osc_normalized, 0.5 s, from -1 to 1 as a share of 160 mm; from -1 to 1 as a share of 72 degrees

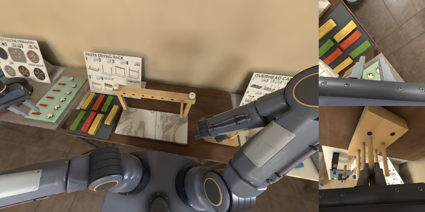R 336 -286 126, 35 -62 -70, 87 50 0, 11. L 212 599 303, 0 0 -100, -72 69 0, 30. Base. Camera 41 13 731, 55 9 -83, 16 -99 0

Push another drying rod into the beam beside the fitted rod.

[-0.002, 0.041, 0.122, -0.006, 0.035, 0.062, 1.00, 0.000, 0.000, 0.000, 0.000, 0.000, 0.000, 0.46, 0.000, 0.000, 0.000]
